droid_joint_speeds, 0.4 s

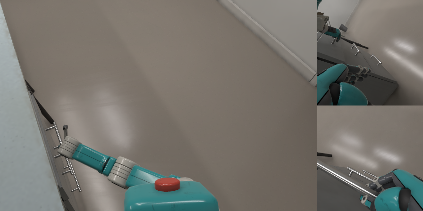R joints 74 15 -8 38 1 -65 158, 575 -280 18, 86 0 -50, -45 -46 -77, 0, tips 9 29 80, 13 31 81, 3 29 80, -8 29 81, -18 31 72. L joints 23 14 -53 129 4 -83 12, 273 -39 -12, 0 0 -100, -70 72 0, 63, tips 10 8 81, 14 -69 82, 3 -70 83, -8 -70 80, -19 -69 68. Torso joints 11. Camera 160 76 906, 11 -60 -79, -95 -29 8

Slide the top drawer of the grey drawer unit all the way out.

[-0.53, 0.30, 0.19, 0.85, 0.19, -0.39, -0.19, 1.00, -0.001, 0.000, 0.003, 0.000, 0.000, 0.000, 0.000, 0.000, 0.000, 0.000, 0.000, 0.000, 0.002, -0.004, -0.001, 0.00, 0.00, 0.00, 0.00, 0.00, 0.00, 0.00, 0.00, 0.000, 0.000, 0.000, 0.000, 0.000, 0.000, 0.000, 0.000, 0.000, 0.000, 0.000, 0.000, 0.000, 0.000, 0.000, 0.000]
